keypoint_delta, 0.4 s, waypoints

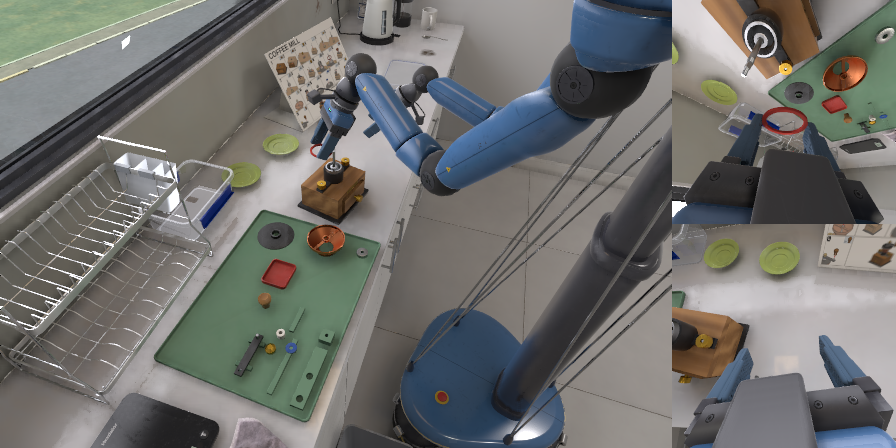R 120 735 1171, -64 75 13, 20 0 98, 94. L -37 645 912, -44 89 -13, 28 0 -96, 58. Base. Camera 1737, 1 71 70, 100 -1 0

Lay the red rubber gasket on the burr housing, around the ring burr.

R500500500 L533504563496501511504501493
